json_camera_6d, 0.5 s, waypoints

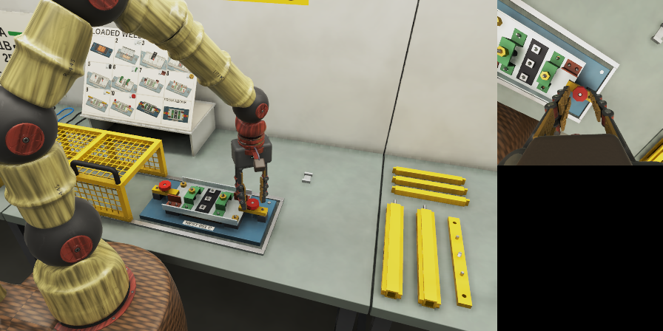R 10 84 1047, 2 80 60, 97 -17 20, 42. Camera 1603, -2 -80 -60
{"arm": {"position": [0.010, 0.084, 1.047], "rotation": [-0.261, -0.578, 0.773, 0.965, -0.175, 0.195], "gripper": 0.042}}

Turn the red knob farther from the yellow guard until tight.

{"arm": {"position": [0.010, 0.088, 1.050], "rotation": [-0.989, -0.071, 0.127, 0.144, -0.595, 0.791], "gripper": 0.042}}
